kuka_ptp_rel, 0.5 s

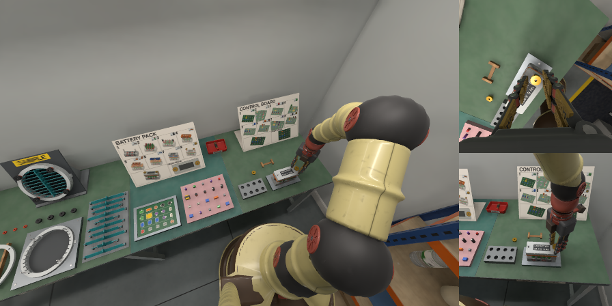R joints 26 6 47 93 0 35 -166, 479 -213 120, 0 0 -100, -64 -77 0, 35. Torso joints 259. Base. Camera 47 185 938, 55 -3 -83, -5 -100 0

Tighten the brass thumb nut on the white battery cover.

PTP_REL {A1 0.07, A2 -0.05, A3 -0.04, A4 0.04, A5 0.00, A6 0.10, A7 -0.62}
GRIP(14.9)
